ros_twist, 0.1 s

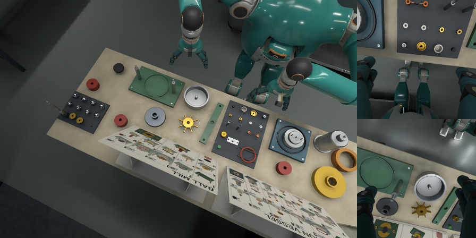R 406 -377 188, -1 0 -100, -29 96 0, 126, tips 0 -75 146, 12 74 147, -12 74 147. L 439 -9 140, 0 0 -100, 0 -100 0, 126, tips 0 75 145, 12 -74 147, -12 -74 147. Base. Camera 910 -245 917, -32 -11 -94, -34 94 0

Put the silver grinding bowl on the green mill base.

right_twist: {linear: {x: 0.024, y: 0.015, z: -0.024}, angular: {x: -0.02, y: 0.06, z: 0.09}}
right_gripper: {position: 0.126}
right_thumb: {thumb_x: 0.000, thumb_y: 0.000, thumb_z: 0.000}
right_index: {index_x: 0.000, index_y: 0.000, index_z: 0.000}
right_middle: {middle_x: 0.000, middle_y: 0.000, middle_z: 0.000}
left_twist: {linear: {x: 0.000, y: 0.000, z: 0.000}, angular: {x: 0.00, y: 0.00, z: 0.00}}
left_gripper: {position: 0.126}
left_thumb: {thumb_x: 0.000, thumb_y: 0.000, thumb_z: 0.000}
left_index: {index_x: 0.000, index_y: 0.000, index_z: 0.000}
left_middle: {middle_x: 0.000, middle_y: 0.000, middle_z: 0.000}
cmd_vel: {linear: {x: 0.000, y: 0.000}, angular: {z: 0.00}}
